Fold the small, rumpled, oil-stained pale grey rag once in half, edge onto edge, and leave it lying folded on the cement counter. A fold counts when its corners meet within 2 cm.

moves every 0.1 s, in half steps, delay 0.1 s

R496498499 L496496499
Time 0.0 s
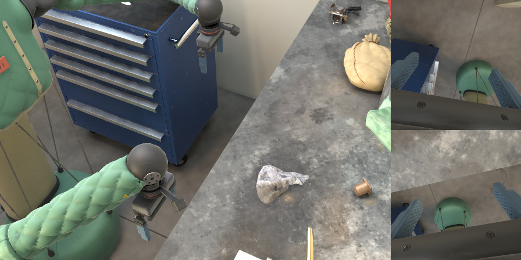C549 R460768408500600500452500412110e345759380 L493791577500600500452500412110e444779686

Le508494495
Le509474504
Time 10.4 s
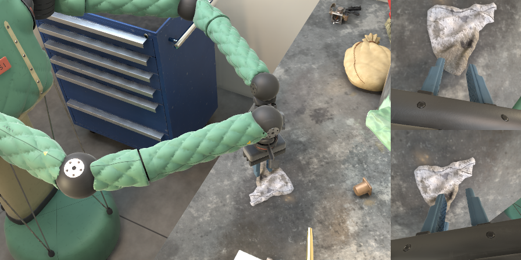C549 R530807469500600501408500460031e405753434 L534819495502585447400500497035e473768636

R518560515498512499500
hold
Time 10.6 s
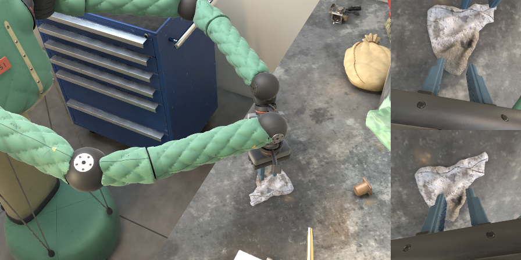C549 R534817472499600500406499467031e408758442 L534819495502585447400500497035e473768636

hold
R496494500501500498500
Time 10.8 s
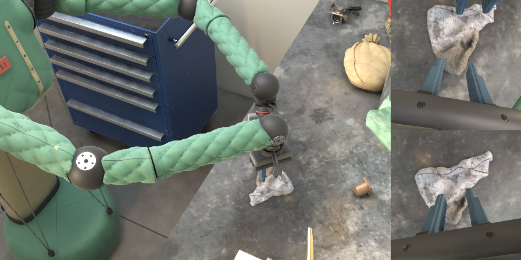C549 R534818472500600500405500467031e409759444 L534819495502585447400500497035e473768636

hold
R497498501
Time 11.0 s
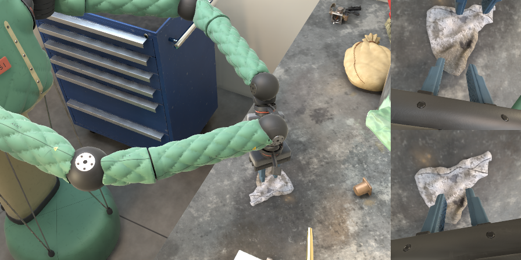C549 R534818472500600500405500467031e409759443 L534819495502585447400500497035e473768636

Re514494531 L498498499
L497496497
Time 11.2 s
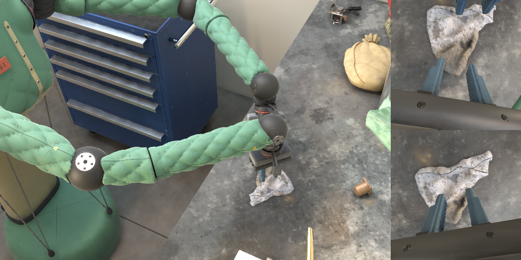C549 R534818472500600500405500467031e409759444 L534819495502585447400500497035e473768636

hold
hold
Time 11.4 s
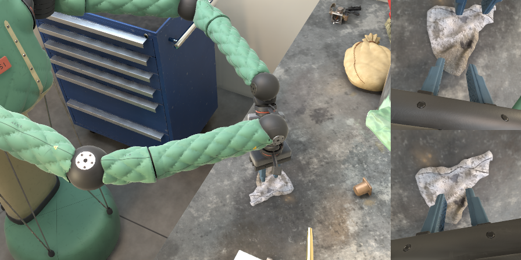C549 R534818472500600500405500467031e409758443 L534819495502585447400500497035e473768636

L496496500
hold
R496516494500498500500 L493514497500498500500
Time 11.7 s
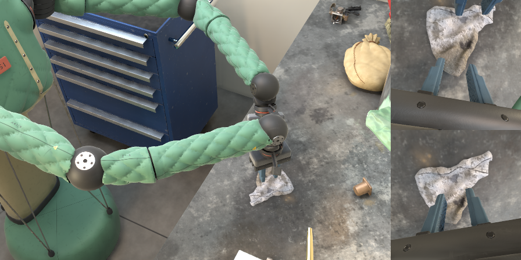C549 R534818472500600500405500467031e409758443 L534819495502585447400500497035e473768636

R497554486500490500500 L486544491500494500500
R496572483500488500500 L485560490
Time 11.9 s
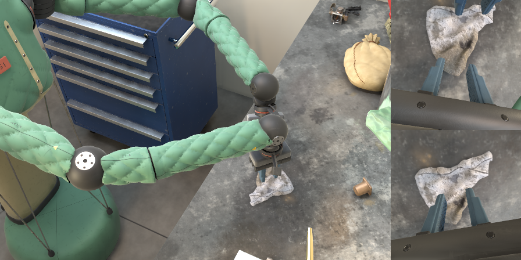C549 R534819471500600500406500467031e409758443 L534820495502585447400500497035e473769636

R497556490 L491550495
R496528499 L498528499
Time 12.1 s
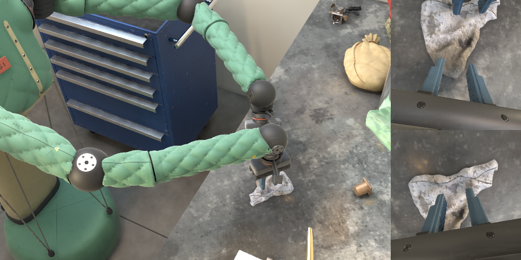C549 R534828469500600500407500463031e409762445 L532827494503585447400500495035e472772635

R495510502 L497512501
R494500500501500498490 L496500499501500498490
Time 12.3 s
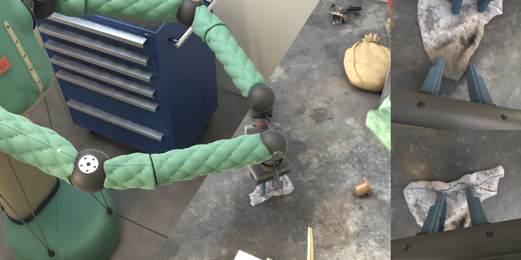C549 R534832469500600500408500462031e408764446 L532831494503585447400500495035e471774635

hold
R497498497500500500490 L496500499500500500479
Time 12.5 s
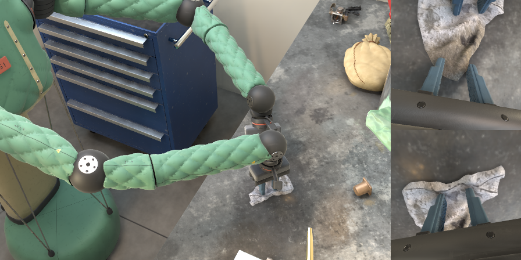C549 R534832469500600500407500462031e408765446 L532831494503585447400501495035e471774635

R496498499500500500490 L494500498
R494498500500500500490 L494500498499498502493
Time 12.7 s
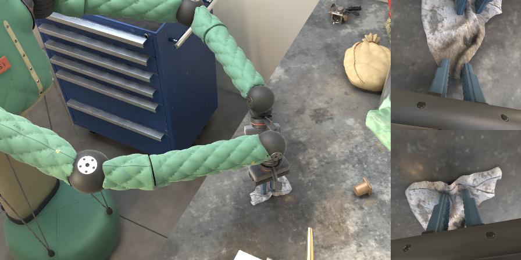C549 R534832469500600500408500462021e408765446 L532831494504585447400501495014e471774635

R492498499500500500490 L493500497
R492496499500500500494 L492500499502500501495
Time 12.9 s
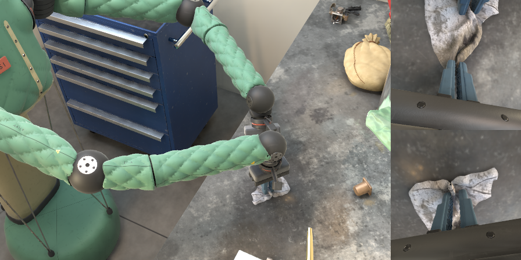C549 R534832469500600500408500462011e408765445 L532831493504584446400501494004e471774635

R494496498500500500494
R494498498500500500494 L494500500
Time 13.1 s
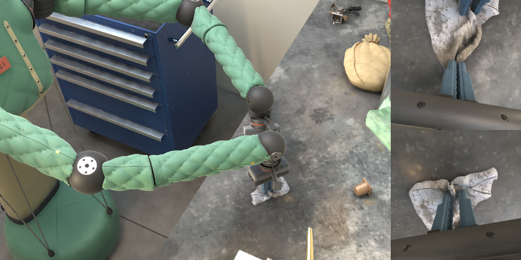C549 R533832469500600500408500462011e408765445 L532831493503584447400500494002e471774635

R494498500 L494500500
hold
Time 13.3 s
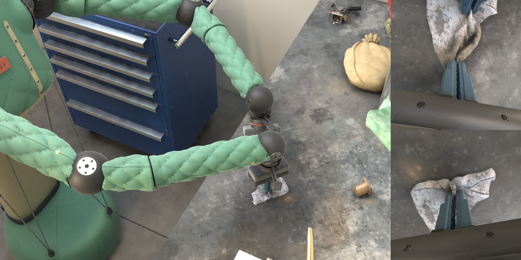C549 R533832469500600500408500462004e408765445 L531831493503585447400500494002e471774635

hold
R496498500500500500490
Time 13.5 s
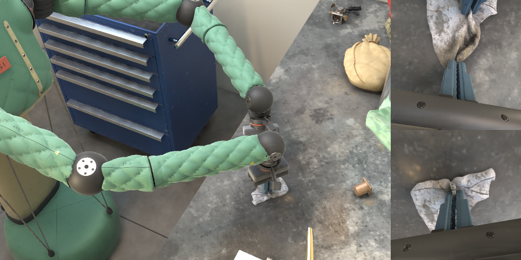C549 R533832469500600500408500462004e408765444 L531831493503585447400500494002e471774635

L496500499
hold
